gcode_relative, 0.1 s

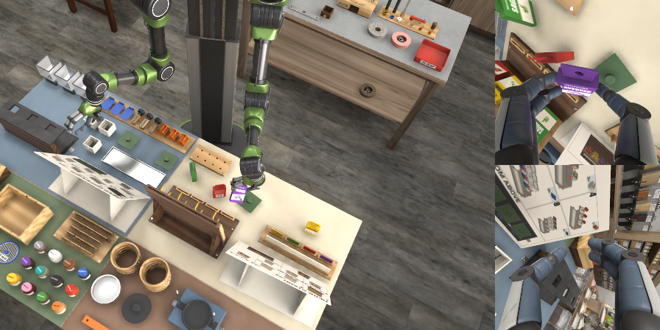R 443 -528 1057, 66 -55 -50, 38 -32 86, 32, tips 0 -25 145, 12 23 146, -12 24 147. L 577 196 928, -4 -39 -92, -12 92 -38, 50, tips 0 34 145, 12 -35 147, -12 -31 146. Base. Camera 1404 145 2602, -49 4 -87, -6 99 8

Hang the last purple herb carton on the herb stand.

T1 G91 G1 X0.0 Y0.0 Z0.0 A0.0 B0.0 C0.0 S31.8
T2 G91 G1 X4.6 Y-4.2 Z-0.9 A-2.0 B-0.5 C3.6 S34.8
